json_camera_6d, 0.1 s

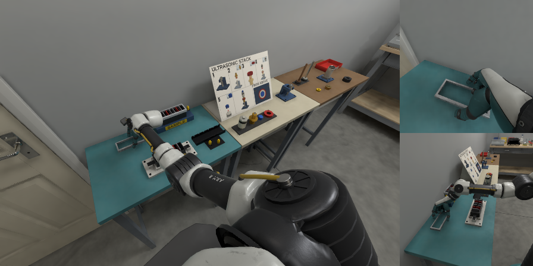R -344 33 827, -40 79 47, -54 -62 58, 49, tips 15 2 125, 15 89 125, 6 44 74, -10 41 66, -21 40 59. Base. Head -41 47. Camera 653, 0 -68 -73
{"arm": {"position": [-0.344, 0.033, 0.827], "rotation": [-0.740, 0.018, -0.672, -0.538, -0.616, 0.575], "gripper": 0.049, "thumb": [0.015, 0.002, 0.125], "index": [0.015, 0.089, 0.125], "middle": [0.006, 0.044, 0.074], "ring": [-0.010, 0.041, 0.066], "little": [-0.021, 0.040, 0.059]}, "base": [0.000, 0.000, 0.000], "head": [-0.721, 0.818]}

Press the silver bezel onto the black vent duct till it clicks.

{"arm": {"position": [-0.344, 0.039, 0.833], "rotation": [-0.741, 0.018, -0.671, -0.536, -0.617, 0.576], "gripper": 0.034, "thumb": [0.015, 0.013, 0.125], "index": [0.015, 0.077, 0.125], "middle": [0.006, 0.043, 0.075], "ring": [-0.010, 0.040, 0.066], "little": [-0.021, 0.040, 0.059]}, "base": [0.000, 0.000, 0.000], "head": [-0.721, 0.818]}
